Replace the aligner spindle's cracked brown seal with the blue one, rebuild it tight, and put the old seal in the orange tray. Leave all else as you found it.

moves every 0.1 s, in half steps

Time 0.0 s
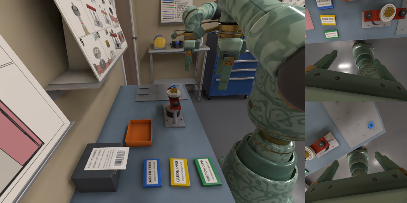C532 R544565434501600500530500595110e588504491 L552552356500600499529501596110e550520288

hold
B502503504
B506510516
B510519531
R497500492 L495502492 B514528544
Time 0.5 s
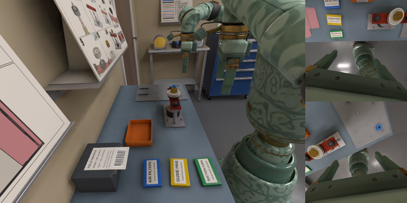C532 R536565423501600499524500597110e580504484 L550552346500600499523501597110e551520280

B517535553
B519538558
B519537558
B517534553
L504498502 B514528544
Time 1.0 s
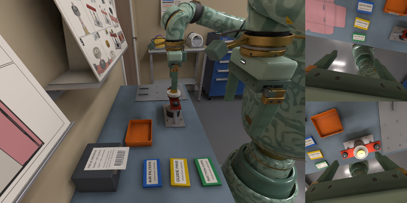C532 R517565382501600500503500600110e548504452 L545552309500600499503501600110e561520246

B510520531
B505510515
hold
hold
hold
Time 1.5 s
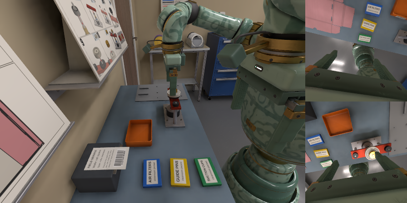C532 R515565375501600500499500600110e540504442 L546552303500600499499501600110e565520237

hold
hold
hold
E499500
E486494
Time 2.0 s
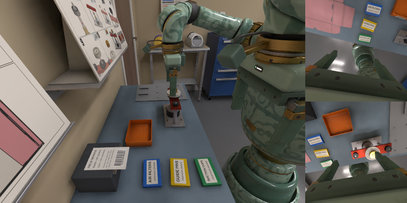C532 R515565375501600500499500600110e540504442 L546552303500600499499501600110e565520237

E458483
E425470
E400460
E394458
E410464
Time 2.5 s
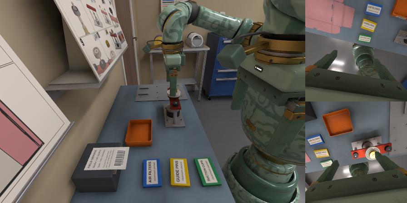C532 R515565375501600500499500600110e540504442 L546552303500600499499501600110e565520237

E442477
hold
hold
hold
hold
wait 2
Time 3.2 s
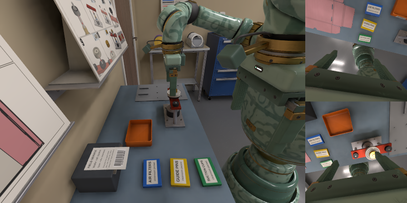C532 R515565375501600500499500600110e540504442 L546552303500600499499501600110e565520237

R501498502500548500492 L502500499
R502498506500596500484 L501502497
R504498509498614501500 L500506496
R504498511498614501492 L502508493
R505498513500614500500 L502508493
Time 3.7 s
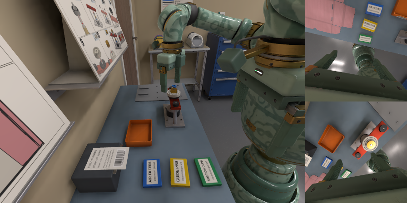C532 R515565376500600499569500572086e540506444 L546553302500600499499501600110e566520236

R505498513500614500492 L501510491
R504496516498616501500 L500514489
R504496516498616501492 L501516487
R504496516500614500500 L501516487
R506498515500614500492 L501516487
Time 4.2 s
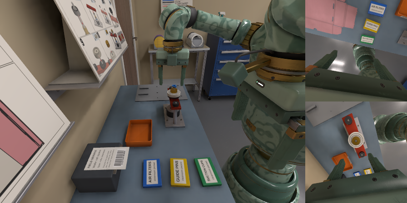C532 R516564380500600499597500474070e541509448 L546557299500600499499501600110e569523234

R504498516500616500500e500524515 L502516484
R504498516499616498492e499526513 L500518485
R505498517499614498500e501520514 L500518485
R506498515500614500496e503512514 L501516487
R506498515500616500500e503514514 L501514487
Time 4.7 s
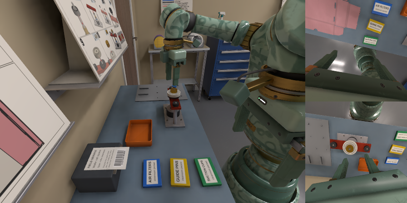C532 R517564384500600500523500403050e541514452 L546562295501600499499501600110e574525231

R504496516500616500500e501522513 L501516487
R505498517500614500500e501524513 L502514488
R504500516500614500500e503520512 L500512489
R504498516500614500500 L501510491
R506498515500616500500 L502508493
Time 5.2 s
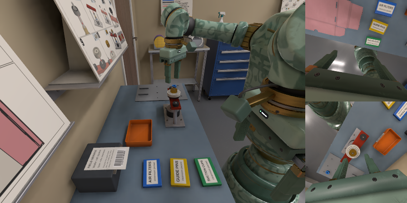C532 R518563389499600500426500433050e542520456 L546566292501600499499501600110e577527229

R505500513499616498500 L500506496
R504500509497614499500 L499504498
R502502506500612500500
R503502503500604500500 L502498499
R503500501500566500500
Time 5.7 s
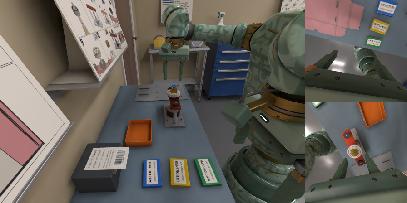C532 R518564391500600500405500530050e542526457 L546567291501600499499501600110e578527229

R501500502500526500500
hold
R500500500500500500500
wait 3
R502498499 L502500499
hold
R502498499 L502498499
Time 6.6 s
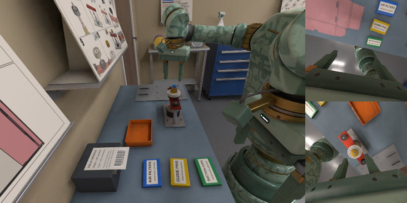C532 R518564391500600500409500541050e542527457 L546567291501600499499501600110e578527229

hold
hold
hold
R506528498500502500490
R507556497500504500500
R508558499
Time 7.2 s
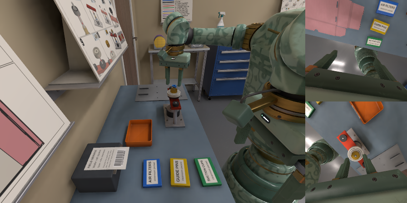C532 R519571390500600500409500542040e542531457 L546567291501600499499501600110e578527229

R506544500
R504530499
R502518499
R500508500
R500504500
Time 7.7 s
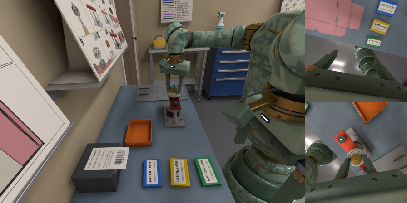C532 R520577390500600500410500543040e542536457 L546567291501600499499501600110e578527229

hold
hold
R503498501500500500460
hold
hold
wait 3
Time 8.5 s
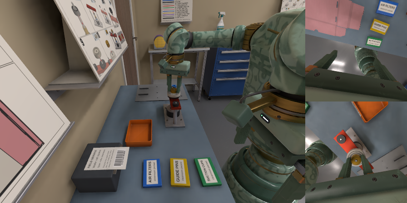C532 R520578390500600500409500543029e542536457 L546567291501600499499501600110e578527229

R502498499500450500500
R500498500500402500500
R500498500500382500500
R501498502501380502500
R501498502501380502500
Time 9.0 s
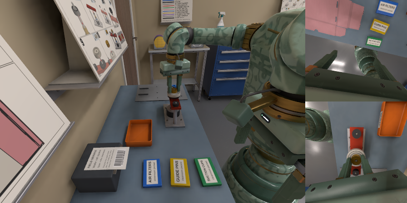C532 R520578390500600499406500465028e542530458 L546567291501600499499501600110e578527229

R500498500501382502500
R500498500501382502500
R500498500501382502500
R500498500501382502500
R500498500501380502500
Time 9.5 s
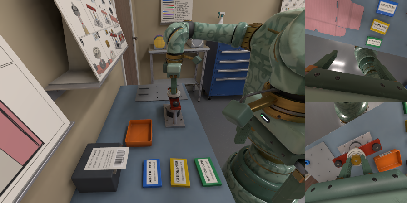C532 R520578390501600500488500401028e543523459 L546567291501600499499501600110e578527229

R500498500501380502500
R500498500501382502500
R500498500501382502500
R500498500501382502500
R500498500501382502500
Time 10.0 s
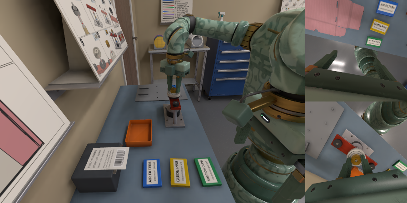C532 R520578390501600500584499445028e544517458 L546567291501600499499501600110e578527229

R500498500501380502500
R500498500501380502500
R500498500501382502500
R500498500501382502500
R500498500501382502500
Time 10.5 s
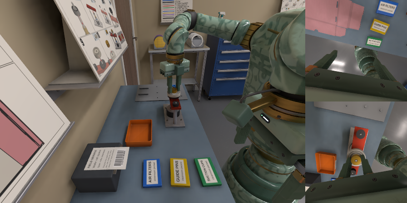C532 R520577390501600500587499550028e544512458 L546567291501600499499501600110e578527229

R500498500501380502500
R500498500501380502500
R500498500501382502500
R500498500500390500500
R500498500500430500500
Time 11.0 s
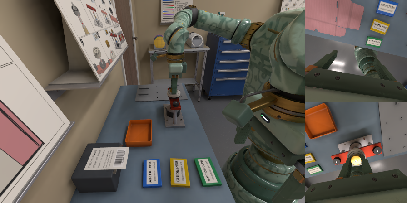C532 R520577390500600500496500600028e545508457 L546567291501600499499501600110e578527229

hold
R500498500500496500500
hold
hold
R500498500500500500514
R501498502500500500512
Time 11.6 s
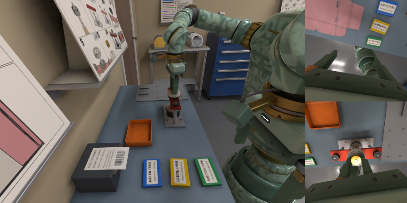C532 R520577390500600500485500599040e545508457 L546567291501600499499501600110e578527229

hold
hold
R502500499500508500500
R502500499501550502500
R500498500501594502500
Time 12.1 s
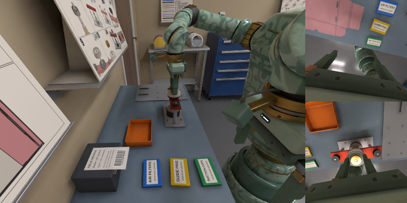C532 R520577390500600500500500600040e545508457 L546567291501600499499501600110e578527229

R500498500498616501500
R500500500498620501500
R503500501498620501500
R502498499498620501500
R502500499497620499500
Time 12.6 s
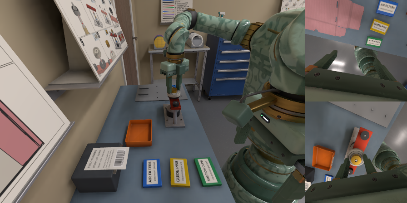C532 R520577390500600500589500545040e544512458 L546567291501600499499501600110e578527229

R500500500498620501500
R500500500500620500500
R500498500500620500500
R502498499500620500500
R503500501498620501500
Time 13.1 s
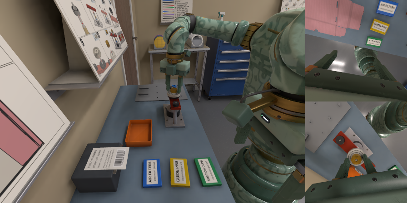C532 R520577390500600500580500440040e544517458 L546567291501600499499501600110e578527229

R503500501498620501500
R500500500500622500500
R500500500500620500500
R502500499500620500500e496530501
R502498499498620501500
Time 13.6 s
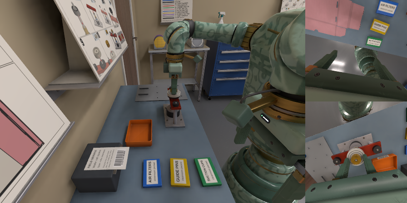C532 R520577390500600500480500402040e543524459 L546567291501600499499501600110e578527229

R500500500498620501500
R500500500500620500500
R502500499499620498500
R502500499499620498500
R501500502500620500500
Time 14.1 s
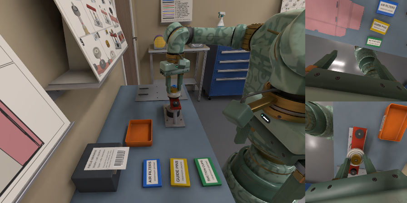C532 R520577390500600500403500475040e542531458 L546567291501600499499501600110e578527229

R500500500500620500500
R502498499500612500484
R502498499500570500500
hold
hold
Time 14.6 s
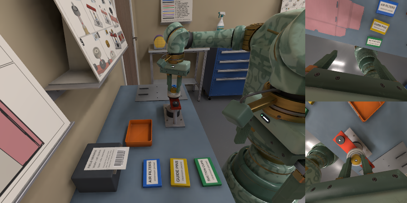C532 R520577390500600500413500549029e542536457 L546567291501600499499501600110e578527229

R500500500500492500494
R500500500500450500500
R500500500500404500500
R500500500500384500500
R500500500501382502500
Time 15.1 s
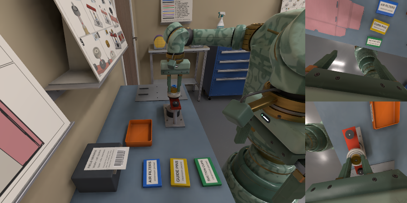C532 R520577390500600500400500493029e542532458 L546567291500600499499501600110e578527229

R500500500501380502500
R500500500501380502500
R500500500501380502500
R500500500501380502500
R500500500501378502500
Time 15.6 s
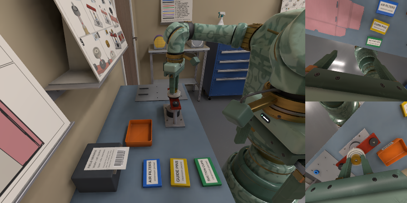C532 R520577390500600500463500407029e543524459 L546567291501600499499501600110e578527229

R500500500501380502500
R500500500501380502500
R500500500503380501500
R500500500503380501500
R500500500501380502500
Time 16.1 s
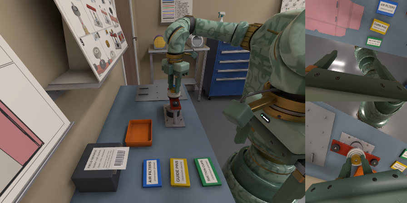C532 R520577390500600500567500426029e543518459 L546567291501600499499501600110e578527229

R500500500503380501500
R500500500503380501500
R500500500503378501500
R500500500500380500500
R500500500500380500500
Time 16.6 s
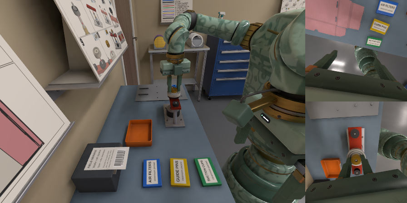C532 R520577390500600500596500528029e544513458 L546567291501600499499501600110e578527229

R500500500501380502500
R500500500503380501500
R500500500503380501500
R500500500500380500500
R500500500502388499500
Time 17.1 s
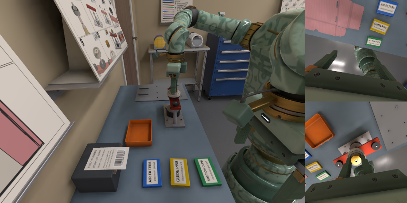C532 R520577390500600500517500599029e545509457 L546567291501600499499501600110e578527229

R500500500503428501500
R500500500500474500500
R500500500500496500500
hold
R500500500500500500515
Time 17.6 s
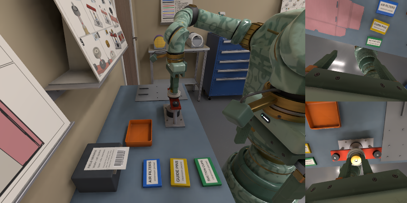C532 R520577390500600500485500599029e545508457 L546567291501600499499501600110e578527229

R500500500500500500512
R503500501500508500500
R503498501500550500500
R502498499500594500500
R500498500500616500500
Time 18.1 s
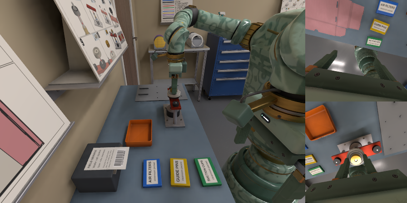C532 R520577390500600500520500598041e545509457 L546567291501600499499501600110e578527229

R500500500498620501500
R501500502498622501500
R502500499500620500500
R502498499500620500500
R500498500498620501500
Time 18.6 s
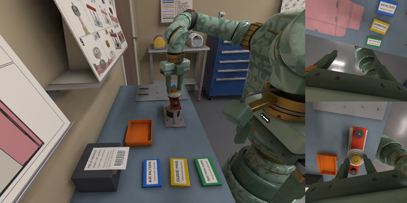C532 R520577390500600500597500524041e544513458 L546567291501600499499501600110e578527229

R501500502498620501500
R501500502500620500500
R502498499500620500500
R502500499500620500500
R500500500498620501500
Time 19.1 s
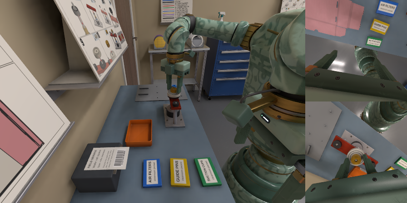C532 R520577390500600500564500423041e543518458 L546567291501600499499501600110e578527229

R500500500498620501500
R502500499500620500500
R502500499500620500500
R500500500500620500500
R500498500500620500500
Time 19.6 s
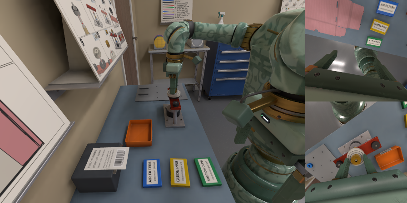C532 R520577390500600500459500409041e543524459 L546567291501600499499501600110e578527229

R502498499500620500500e497532497
R503500501500620500500
R501500502500620500500
R500500500500620500500
R502500499498620501500
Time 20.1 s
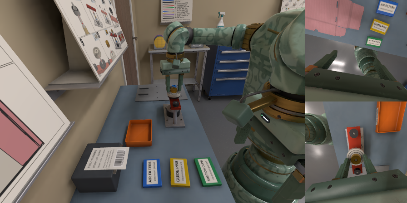C532 R520577390500600500400500497041e542532458 L546567291501600499499501600110e578527229

R502500499498612501483
R502500499500570500500
hold
R500500500500504500500
R500500500500492500500
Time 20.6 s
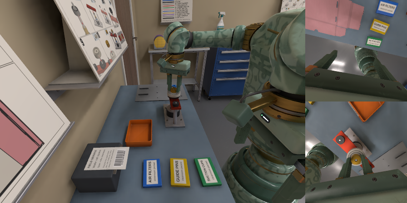C532 R520577390500600500413500549029e542536458 L546567291501600499499501600110e578527229

R500500500500450500493
R500500500500404500504
R500498500502384499500
R500498500503380501500
R501498502501380502500
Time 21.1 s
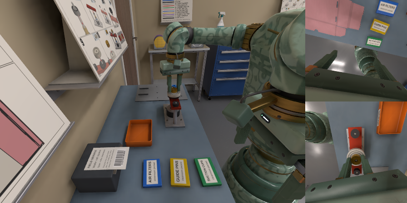C532 R520577390500600500404500471029e542530458 L546567291501600499499501600110e578527229

R501498502501380502500
R500498500501380502500
R500498500501380502500
R500498500501380502500
R500498500500380500500
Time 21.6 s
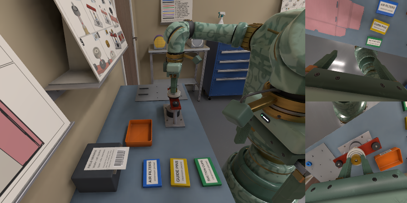C532 R520577390500600500484500401029e543523459 L546567291501600499499501600110e578527229

R500498500500380500500
R500498500501380502500
R500498500501380502500
R500498500503380501500
R500498500503380501500
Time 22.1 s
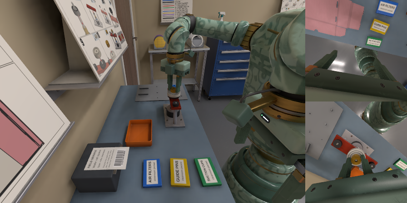C532 R520577390500600500582500443029e544517458 L546567291501600499499501600110e578527229

R500498500502380499500
R500498500500380500500
R500498500501380502500
R500498500501378502500
R502498499503380501500
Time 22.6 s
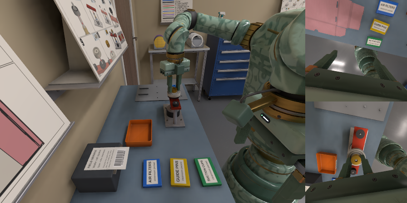C532 R520577390500600500587500549029e544512458 L546567291501600499499501600110e578527229

R502498499503380501500
R502498499500380500500
R502498499500378500500
R503498501502388499500
R503498501502430499500
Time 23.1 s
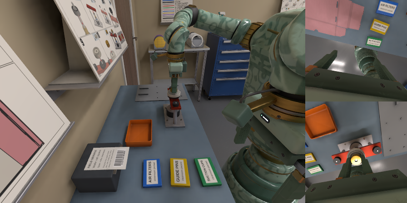C532 R520577390500600500497500600029e545508457 L546567291501600499499501600110e578527229

R503498501500474500500
hold
hold
R502498499502500499514
R502498499502508499512
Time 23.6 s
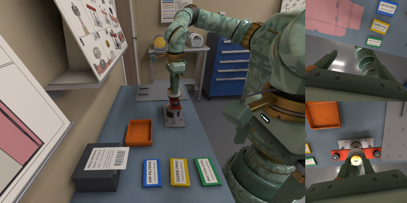C532 R520577390500600500485500599043e545507457 L546567291501600499499501600110e578527229

R501500502500550500500
R501500502498596501500
R500500500498616501500
R500498500500620500500
R502498499500620500500
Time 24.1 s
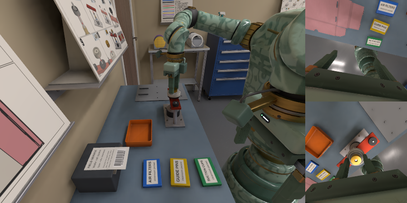C532 R520577390500600500561500579041e545510457 L546567291501600499499501600110e578527229

R500500500498620501500
R501500502498620501500
R500500500500620500500
R502498499500620500500
R502500499500620500500
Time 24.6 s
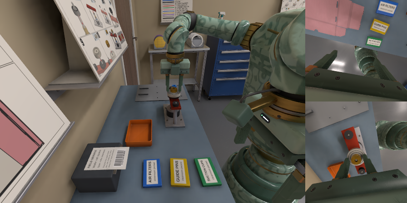C532 R520577390500600500598500480041e544515458 L546567291501600499499501600110e578527229

R500500500499620503500
R501500502499620503500
R502498499498620501500
R502498499499620498500
R500500500500620500500
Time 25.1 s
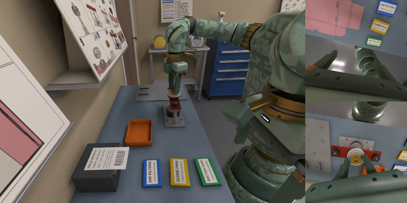C532 R520577390500600500525500403041e543520459 L546567291501600499499501600110e578527229

R500500500500620500500
R502500499500620500500
R503500501500620500500
R503500501498620501500
R500500500498620501500
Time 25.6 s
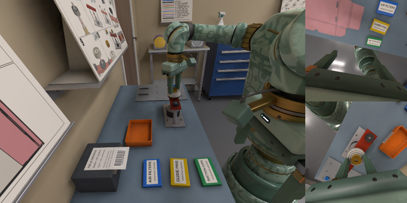C532 R520577390500600500424500435041e543526459 L546567291501600499499501600110e578527229

R500500500500620500500
R502500499500620500500
R502498499500620500500
R500498500500612500483
R500500500500572500500
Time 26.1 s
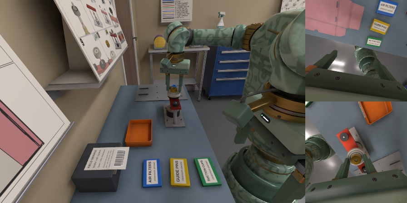C532 R520577390500600500408500538032e542533458 L546567291501600499499501600110e578527229

hold
hold
R500500500500492500500
R500500500500450500494
R500500500500404500500
